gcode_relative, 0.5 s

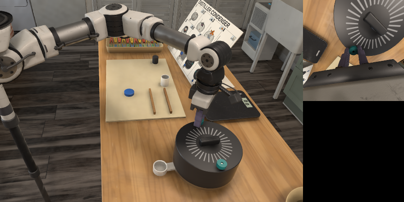R 802 -84 111, 0 0 -100, -57 -82 0, 25. Base. Camera 560 -615 632, 12 77 -63, 99 -12 5

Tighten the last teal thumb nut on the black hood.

G91 G1 X-0.9 Y1.0 Z-1.0 A0.0 B0.0 C-0.4 S39.7
